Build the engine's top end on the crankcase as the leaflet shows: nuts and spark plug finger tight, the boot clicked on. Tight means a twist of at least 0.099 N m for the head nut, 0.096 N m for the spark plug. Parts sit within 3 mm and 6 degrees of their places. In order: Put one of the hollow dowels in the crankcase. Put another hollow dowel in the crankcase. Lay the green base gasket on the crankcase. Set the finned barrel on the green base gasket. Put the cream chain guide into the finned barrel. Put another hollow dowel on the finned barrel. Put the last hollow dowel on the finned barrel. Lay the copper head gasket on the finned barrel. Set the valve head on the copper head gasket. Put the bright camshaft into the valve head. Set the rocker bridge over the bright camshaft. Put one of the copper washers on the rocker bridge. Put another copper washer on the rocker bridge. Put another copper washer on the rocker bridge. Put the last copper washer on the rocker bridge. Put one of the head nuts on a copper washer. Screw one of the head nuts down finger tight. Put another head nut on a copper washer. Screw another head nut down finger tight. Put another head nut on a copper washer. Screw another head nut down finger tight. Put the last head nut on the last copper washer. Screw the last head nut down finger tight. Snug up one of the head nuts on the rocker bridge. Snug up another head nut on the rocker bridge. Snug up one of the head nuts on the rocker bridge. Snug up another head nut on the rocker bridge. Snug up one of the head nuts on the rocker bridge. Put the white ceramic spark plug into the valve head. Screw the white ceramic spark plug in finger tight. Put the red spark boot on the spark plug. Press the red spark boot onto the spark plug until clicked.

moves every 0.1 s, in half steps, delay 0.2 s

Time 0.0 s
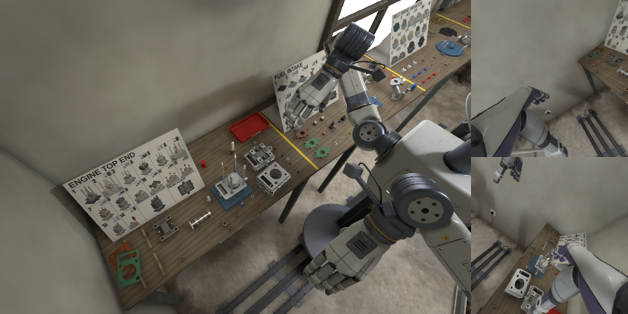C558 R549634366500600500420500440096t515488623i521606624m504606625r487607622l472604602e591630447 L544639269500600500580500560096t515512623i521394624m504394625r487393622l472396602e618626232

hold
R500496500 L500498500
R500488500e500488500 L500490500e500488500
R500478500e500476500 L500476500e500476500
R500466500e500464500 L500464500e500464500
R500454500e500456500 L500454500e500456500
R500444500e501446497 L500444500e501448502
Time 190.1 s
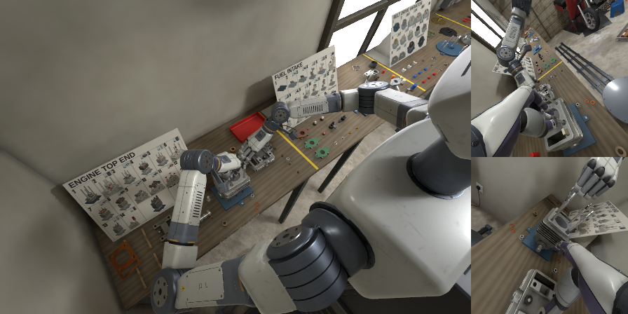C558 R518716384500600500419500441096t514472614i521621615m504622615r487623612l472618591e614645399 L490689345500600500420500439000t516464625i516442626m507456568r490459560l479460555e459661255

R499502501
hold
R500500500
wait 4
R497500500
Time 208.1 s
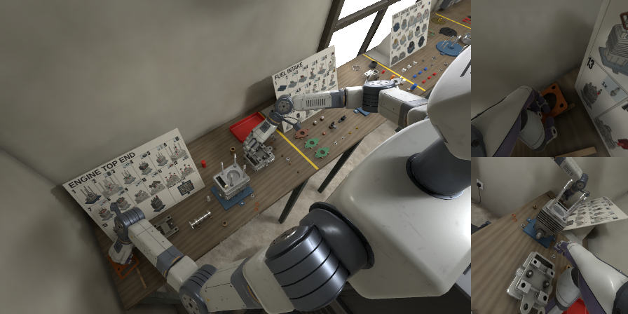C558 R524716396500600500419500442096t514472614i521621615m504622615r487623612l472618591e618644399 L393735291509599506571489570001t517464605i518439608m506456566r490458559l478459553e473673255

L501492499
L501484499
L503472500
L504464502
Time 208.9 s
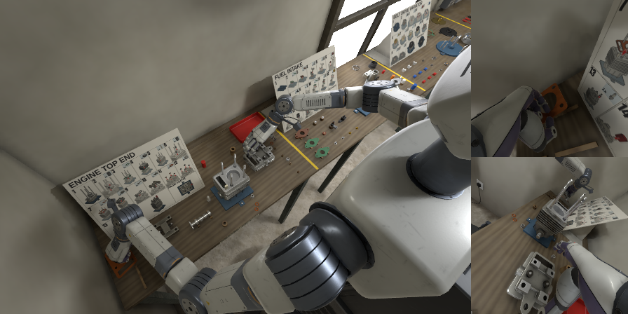C558 R524716396500600500419500442096t514472614i521621615m504622615r487623612l472618591e618644399 L394726291509599506572489569001t517463605i518439608m506456567r490458559l479460554e473673253

L548436518500530503500i500504498m500500498e514500454
L552442520500534503500e512496452
L552448520501536504500e512496452
L555452520501536504500e515496455
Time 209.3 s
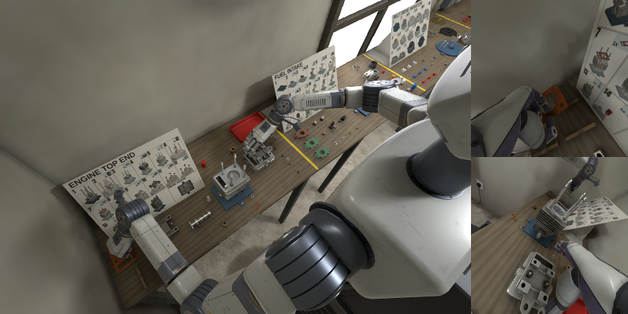C558 R524716396500600500419500442096t514472614i521621615m504622615r487623612l472618591e618644399 L401714294508600505581491557001t518464605i518439608m506456566r490458559l479459553e475673246

L553452518501536504500e511496459
L553452521500534503500e506492463
L550454524501534501500
L550452527503536503500
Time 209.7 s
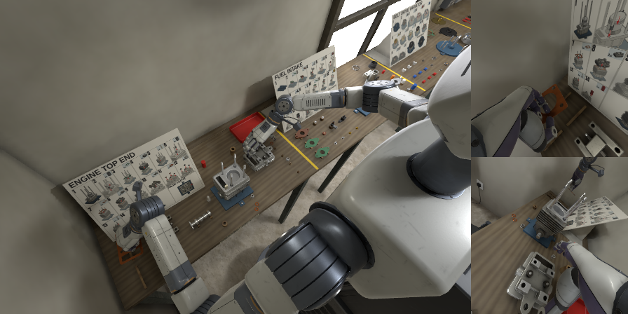C558 R524716396500600500419500442096t514472614i521621615m504622615r487623612l472618591e618644399 L411705297506600504593493537001t518464605i518439608m506456565r490458559l479459553e477672237

L553456527501536504500
L556458527501536504500
L559462527501536504500
L559464527501536504500
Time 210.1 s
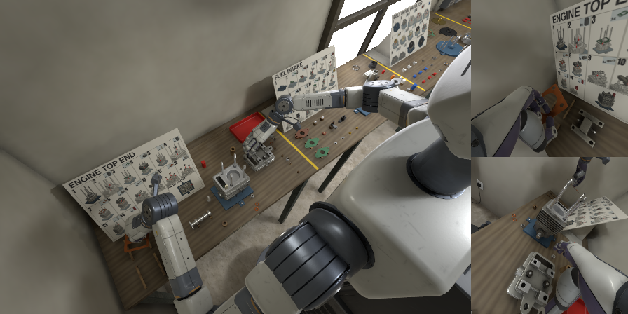C558 R524716396500600500419500442096t514472614i521621615m504622615r487623612l472618591e618644399 L420697302504600504598495517001t518464605i518439608m506456565r490458559l479459553e478671232

L559466527500536503500
L557466528500536503500
L556470530501536504500e492488488
L556474532501536504500e490490490
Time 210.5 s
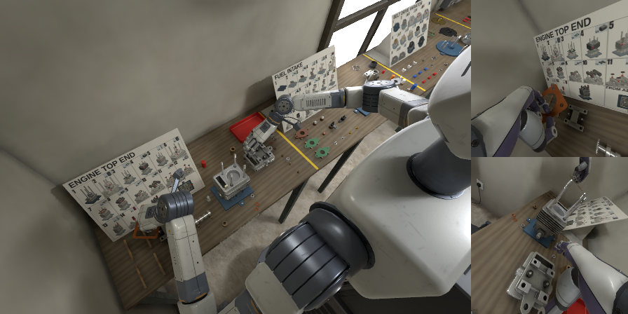C558 R524716396500600500419500442096t514472614i521621615m504622615r487623612l472618591e618644399 L433689307502600503600498490001t518464605i518439608m506456565r490458559l479459553e478669228

L559478532503534503500e492492494
L561482535503534503500
L563484537501536504500
L564486538501536504500
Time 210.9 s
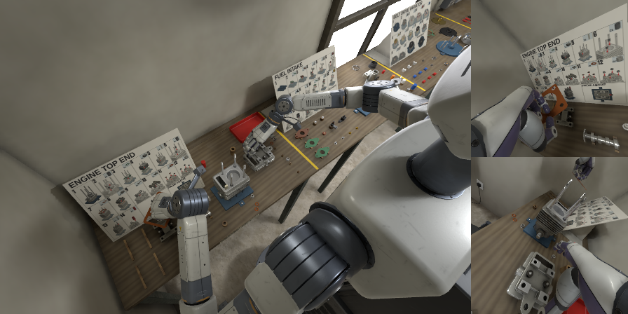C558 R524716396500600500419500442096t514472614i521621615m504622615r487623612l472618591e618644399 L443684313500600504595501468001t518464605i518439608m506456565r490458559l479459553e477667226

L563486537501536504500
L564486538501536504500
L566484537501536504500t500499500
L570486538503536503500i500503498
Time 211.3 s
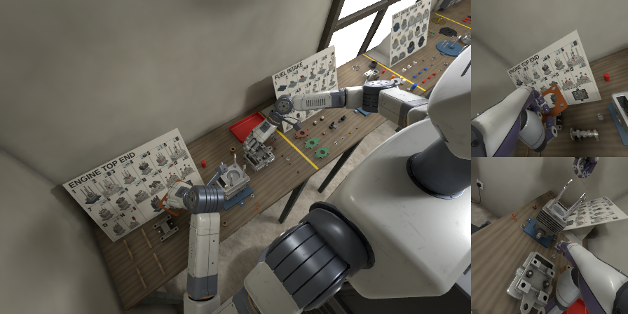C558 R524716396500600500419500442096t514472614i521621615m504622615r487623612l472618591e618644399 L454682320498600504586504449001t518464605i518439608m506456565r490458559l479459553e476667228

L574488543501534501500i500502498m500500501l500501501
L581490550500534503500t500499500m500500502r500500501
L584494556500528503500
L581498558501522501500m500500502l500500501
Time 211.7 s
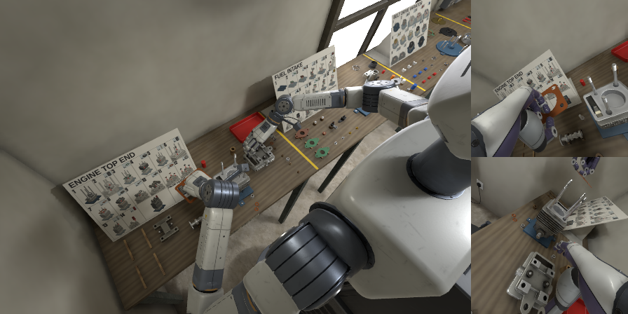C558 R524716396500600500419500442096t514472614i521621615m504622615r487623612l472618591e618644399 L469679328497600506569507428001t518464605i518440608m506456566r490458559l479459553e475669233

L575504555501512501500
L570508550501506501500
L561512541
L550512535e524518546
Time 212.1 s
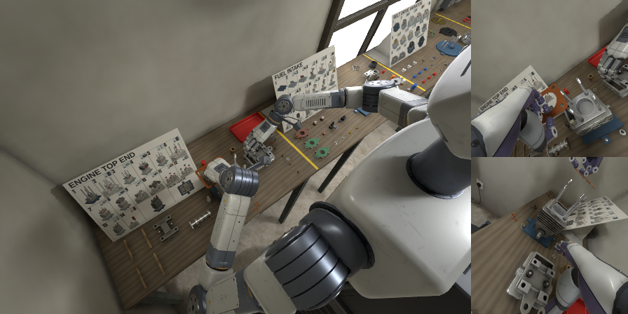C558 R524716396500600500419500442096t514472614i521621615m504622615r487623612l472618591e618644399 L484679339495600507559508420001t518464605i518440608m506456568r490458560l478460554e477675246

L536510526
L528506520
L519504515
L513502510
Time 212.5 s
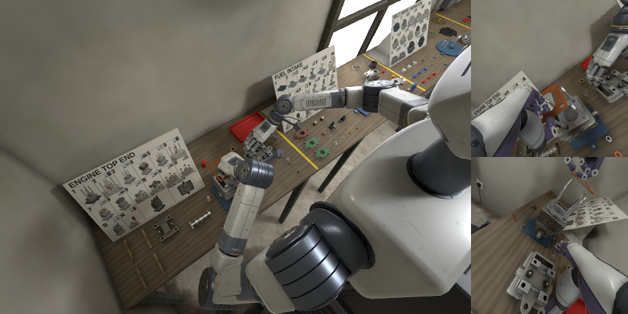C558 R524716396500600500419500442096t514472614i521621615m504622615r487623612l472618591e618644399 L492681345495600507559508420001t518464605i518440608m506456568r490458560l478460554e482679256

L507502504
L504500502
hold
hold
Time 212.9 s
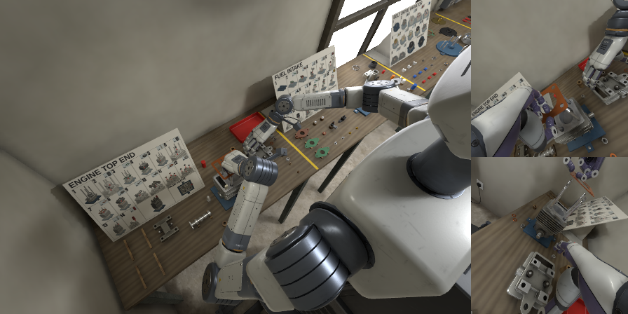C558 R524716396500600500419500442096t514472614i521621615m504622615r487623612l472618591e618644399 L495682347495600507559508420001t518464605i518440608m506456568r490458560l478460554e484680259

hold
L499502501
L497504500500502497500
L497506500502502496500
L497508500502502496500
L500508500502502496500
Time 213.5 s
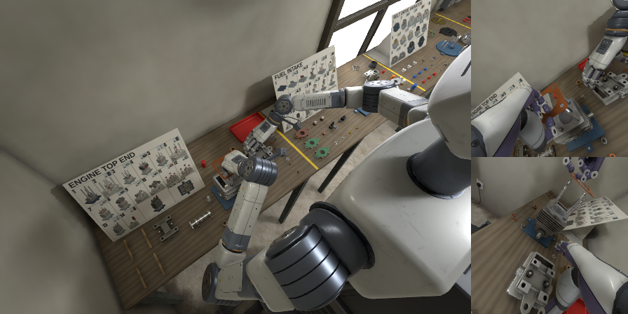C558 R524716396500600500419500442096t514472614i521621615m504622615r487623612l472618591e618644399 L495682347496600507559508419001t518464605i518440608m506456568r490458560l478460554e484680259

L499508499502502496500
L499504499500502497500
L500504500500502497500
hold
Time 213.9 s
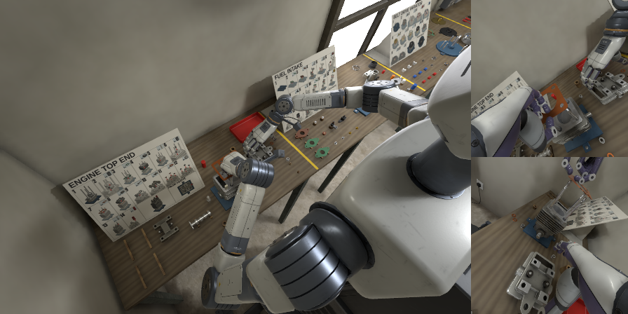C558 R524716396500600500419500442096t514472614i521621615m504622615r487623612l472618591e618644399 L495684347499600508558507419001t518464605i518440608m506456568r490458560l478460554e484679256

hold
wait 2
L500502500
L500504500
L500506500
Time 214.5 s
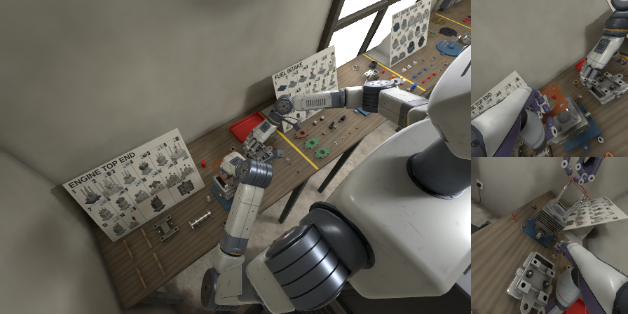C558 R524716396500600500419500442096t514472614i521621615m504622615r487623612l472618591e618644399 L495684347500600508557506418001t518464605i518440608m506456568r490458560l478460554e484679256

L500506500
L500506500
L500506500
L500506500
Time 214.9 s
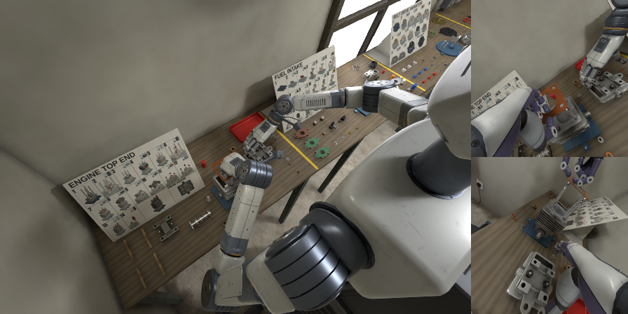C558 R524716396500600500419500442096t514472614i521621615m504622615r487623612l472618591e618644399 L495685347500600508557506418001t518464605i518440608m506456568r490458560l478460554e484679255

L500506500
L501506499
hold
hold
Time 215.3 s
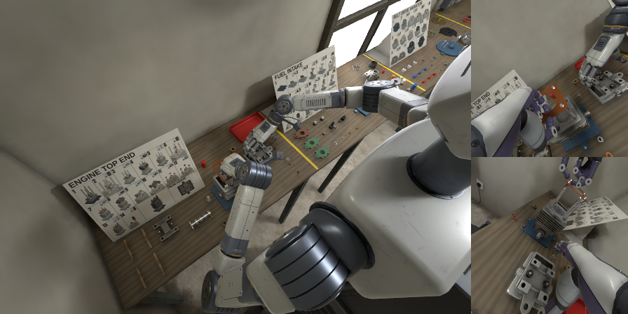C558 R524716396500600500419500442096t514472614i521621615m504622615r487623612l472618591e618644399 L495686347500600508557506418001t518464606i518440608m506456568r490458560l478460554e484679254

Li500502500r500500501
hold
hold
Lt500499500
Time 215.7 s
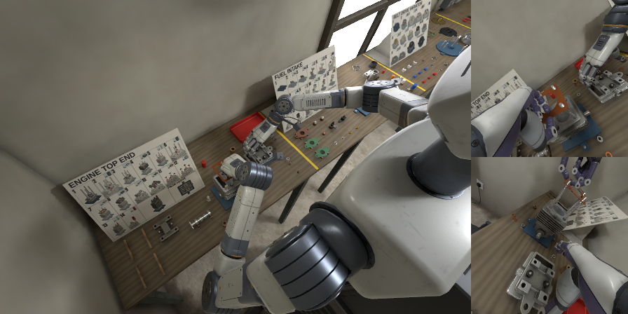C558 R524716396500600500419500442096t514472614i521621615m504622615r487623612l472618591e618644399 L495687347500600508557506418001t518464605i518440608m506456568r490458560l478460554e485679254

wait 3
L500502500503500500500
L500504500506500500500
L500506500506500500500
L500508500506500500500
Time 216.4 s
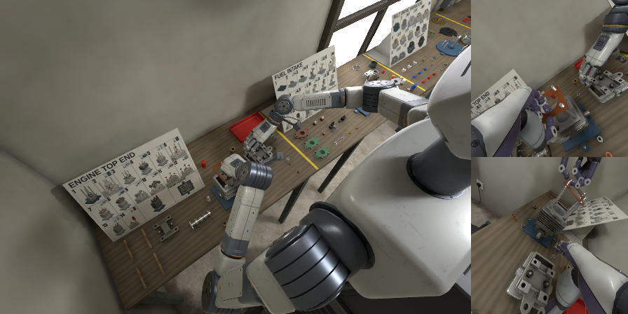C558 R524716396500600500419500442096t514472614i521621615m504622615r487623612l472618591e618644399 L495687347500600508557507418001t518464606i518440609m506456568r490458561l478460554e485679254

L500510500507500499500
L499510499508500500500
L499508499508500500500
L500506500507502499500
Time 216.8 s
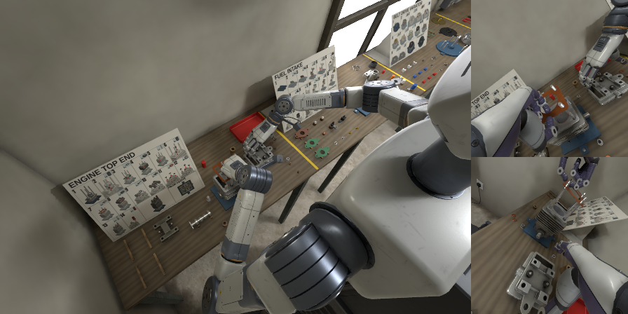C558 R524716396500600500419500442096t514472614i521621615m504622615r487623612l472618591e618644399 L495688348501599512557510419001t518464606i518440609m506456568r490458561l478460554e485679250

L501504499506502500500
L501504499
L500502500503500500500i501503498
hold
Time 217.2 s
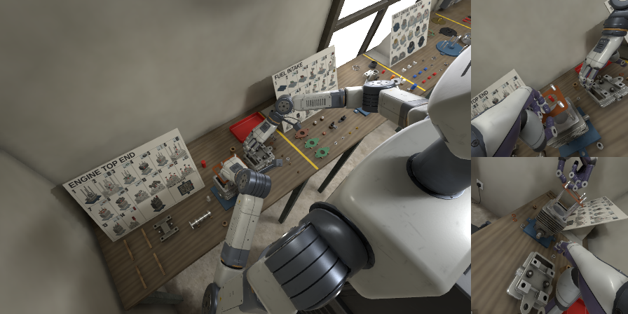C558 R524716396500600500419500442096t514472614i521621615m504622615r487623612l472618591e618644399 L495689348501599517557513419001t518464606i518440609m506456568r490458561l478460554e485679246

hold
L500500500
hold
hold
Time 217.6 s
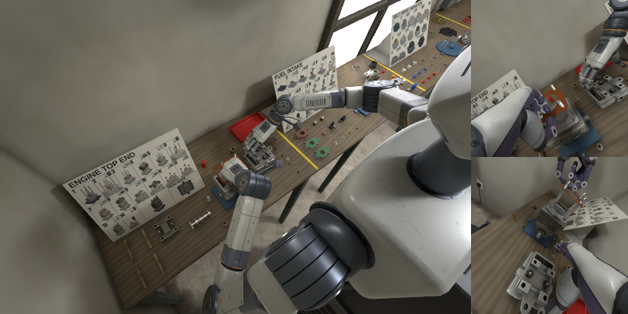C558 R524716396500600500419500442096t514472614i521621615m504622615r487623612l472618591e618644399 L495690348501598518557514419000t518463606i518440609m506456568r490458561l478460554e485679245

Li500501499
Lt500499500i500500501
Lt500502501i500498500
L500500500t500505501i500495500
Lt499511501i499490499m500500502r500500501l500500501
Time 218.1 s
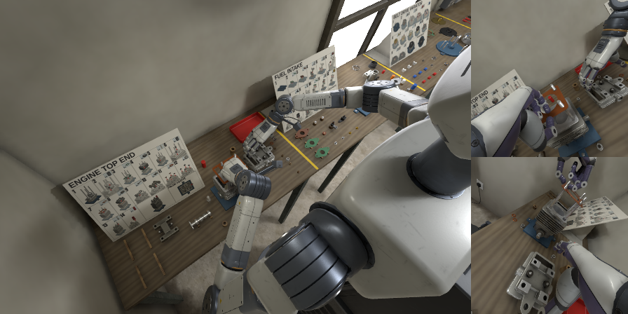C558 R524716396500600500419500442096t514472614i521621615m504622615r487623612l472618591e618644399 L495690348501598518557514419000t518463606i518440609m506456568r490458561l478460554e485679245

Li498489499m500500504r500501503l500500502
Lt500507501i499494499m500500505r500502503
Lt500503500i500499500r500501503l500500502
Li500502500m500500502r500500503l501501503
